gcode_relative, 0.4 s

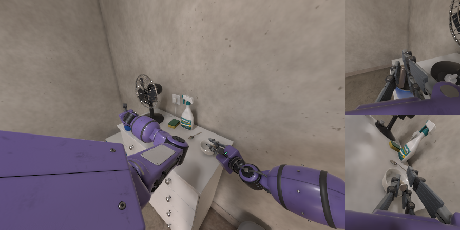R 609 218 84, 52 81 -28, 80 -33 50, 13. L 428 841 119, 26 90 -34, 96 -21 18, 13. Camera 101 61 547, 65 58 -49, 67 -74 0

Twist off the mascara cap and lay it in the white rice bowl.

T1 G91 G1 X0.0 Y0.0 Z0.0 A0.0 B0.0 C0.0 S32.3
T2 G91 G1 X0.0 Y0.1 Z-0.5 A-0.1 B-0.1 C0.0 S28.2
